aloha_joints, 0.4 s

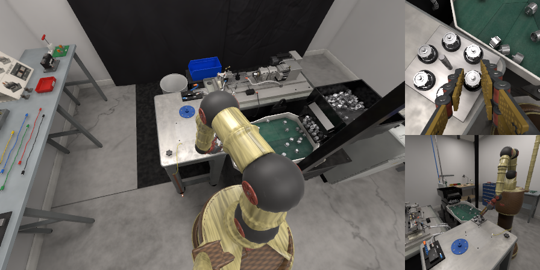R joints -6 13 72 86 -101 33 -16, 501 -100 60, 29 -51 -81, -87 -50 0, 26. Torso joints 411. Base. Camera 44 170 1038, 50 -17 -85, -32 -95 0
[-0.101, 0.233, 1.251, 1.493, -1.771, 0.573, -0.271, 0.20, 0.411, 0.000, 0.000, 0.000]

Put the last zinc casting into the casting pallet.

[-0.102, 0.247, 1.253, 1.481, -1.772, 0.574, -0.269, 0.31, 0.411, 0.000, 0.000, 0.000]
